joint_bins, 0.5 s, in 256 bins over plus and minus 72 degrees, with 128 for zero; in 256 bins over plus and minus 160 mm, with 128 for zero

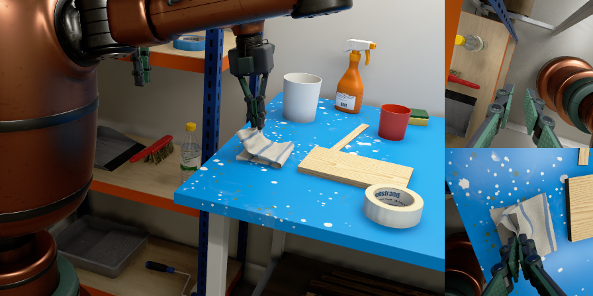R joints 80 101 -82 139 89 -83 55, 410 -435 81, -5 -20 -98, 2 -98 19, 2. L joints 123 32 -95 118 108 -62 16, 439 -97 136, 6 -4 -100, -100 -3 -5, 20. Torso joints 354. Camera -709 -777 522, 85 33 -41, 38 -92 5

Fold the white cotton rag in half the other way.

128 127 129 122 124 111 122 0 128 128 128 128 128 128 128 37 128
